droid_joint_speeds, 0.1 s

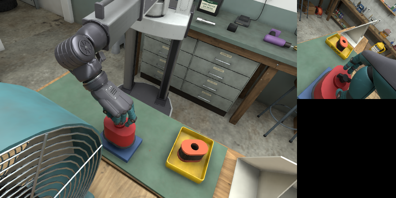R joints 0 91 259 37 -88 -87, 782 111 158, 0 0 -100, 7 100 0, 49, tips 15 15 122, 23 80 123, 6 79 123, -9 32 78, -18 32 70. Torso joints 706. Camera 1111 240 610, -70 -10 -71, -28 95 13

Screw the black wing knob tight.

[0.00, 0.00, 0.000, 0.00, 0.00, 0.00, 0.53, 0.000, 0.000, 0.000, 0.000, -0.020, 0.000, 0.000, -0.021, 0.000, 0.000, 0.000, 0.000, 0.000, 0.000, 0.000, 0.000]
